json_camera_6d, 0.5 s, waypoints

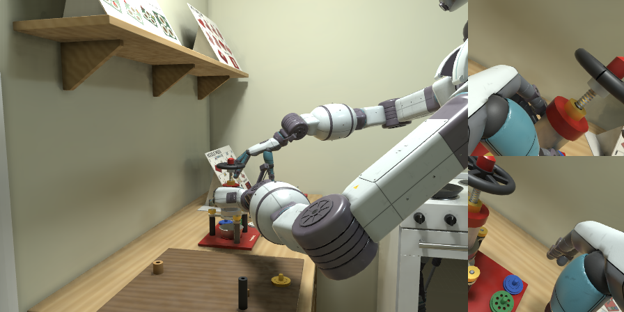R 79 84 1501, -17 98 14, -97 -18 13, 119, tips 21 -14 152, 30 130 154, 6 130 154. L -12 153 1341, 6 24 97, 100 0 -6, 43, tips 21 -25 153, 30 -88 154, 6 -88 155. Base. Camera 457, -1 -99 -12
{"right": {"position": [0.079, 0.084, 1.501], "rotation": [-0.156, 0.117, -0.981, -0.974, -0.185, 0.132], "gripper": 0.119, "thumb": [0.021, -0.014, 0.152], "index": [0.030, 0.130, 0.154], "middle": [0.006, 0.130, 0.154]}, "left": {"position": [-0.012, 0.153, 1.341], "rotation": [0.015, -0.971, 0.239, 0.998, 0.000, -0.060], "gripper": 0.043, "thumb": [0.021, -0.025, 0.153], "index": [0.030, -0.088, 0.154], "middle": [0.006, -0.088, 0.155]}, "base": [0.000, 0.000, 0.000]}

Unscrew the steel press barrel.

{"right": {"position": [0.080, 0.084, 1.500], "rotation": [-0.156, 0.118, -0.981, -0.974, -0.185, 0.132], "gripper": 0.119, "thumb": [0.021, -0.013, 0.152], "index": [0.030, 0.130, 0.154], "middle": [0.006, 0.130, 0.154]}, "left": {"position": [-0.009, 0.149, 1.342], "rotation": [-0.105, -0.972, 0.211, 0.956, -0.040, 0.290], "gripper": 0.028, "thumb": [0.025, -0.059, 0.143], "index": [0.029, -0.065, 0.148], "middle": [0.006, -0.075, 0.150]}, "base": [0.000, 0.000, 0.000]}
